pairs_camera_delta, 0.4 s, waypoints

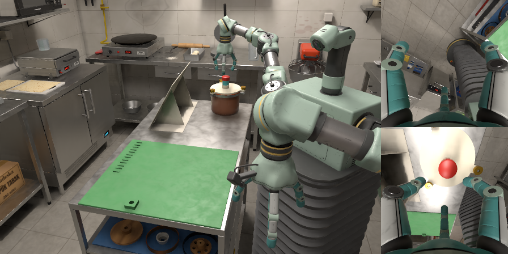R 188 -321 1718, 2 89 45, 77 28 -58, 83, tips 0 -50 147, 43 24 147, -43 24 147. L 170 183 668, 3 89 46, -77 -27 57, 142, tips 0 82 146, 71 -41 147, -71 -41 147. Base. Camera 779, -3 -89 -46

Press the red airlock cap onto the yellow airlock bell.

R: position x=-25 y=+17 z=-84 rotation rx=-0.2 ry=+0.0 rz=+0.1 grip=+37 thumb thumb_x=+0 thumb_y=-19 thumb_z=+0 index index_x=+16 index_y=+9 index_z=+0 middle middle_x=-16 middle_y=+10 middle_z=-1 | L: position x=+0 y=+0 z=+0 rotation rx=+0.1 ry=+0.0 rz=+0.1 index index_x=+0 index_y=+0 index_z=+0 middle middle_x=+1 middle_y=+0 middle_z=+0 | base forward=+0 left=+0 turn_left=+0.0
